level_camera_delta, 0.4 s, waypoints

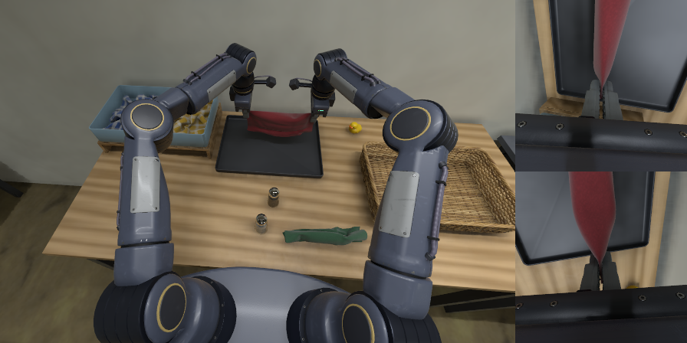R 197 559 621, 2 98 17, 8 -17 98, 4. L -41 558 643, 2 98 17, -8 17 -98, 4. Base. Head 5 55. Camera 712, 0 82 57, 100 0 0

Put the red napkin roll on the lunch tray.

R502531518502500500501 L502531517502500500501 B500500500 E500500
